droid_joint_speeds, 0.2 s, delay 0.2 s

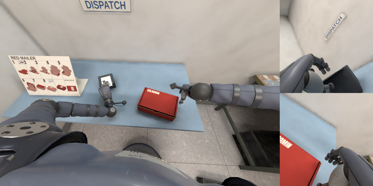R joints 96 45 -116 124 42 -71 99, 488 -157 944, -2 0 -100, 100 -9 -2, 66, tips 15 7 124, 21 87 126, 4 87 125, -12 88 122, -28 90 109. L joints 34 52 -90 99 -53 -102 124, 508 375 876, 75 51 -43, -35 -24 -90, 31, tips 15 -24 124, 24 -70 125, 6 -70 125, -10 -40 66, -21 -39 60. Torso joints 737. Base. Camera 120 17 1438, 56 14 -82, 24 -97 0

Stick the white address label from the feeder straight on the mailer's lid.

[0.00, 0.00, 0.00, 0.00, 0.00, 0.00, 0.00, 0.31, 0.000, 0.000, 0.000, 0.000, 0.000, 0.000, 0.000, 0.000, 0.000, 0.000, 0.000, 0.000, 0.000, 0.000, 0.000, 0.00, 0.01, 0.00, 0.02, 0.00, 0.00, -0.01, 0.78, 0.000, -0.008, 0.000, 0.000, 0.009, 0.000, 0.000, 0.010, 0.000, 0.000, 0.000, 0.000, 0.000, 0.000, 0.000, 0.000, 0.000, 0.000, 0.00]
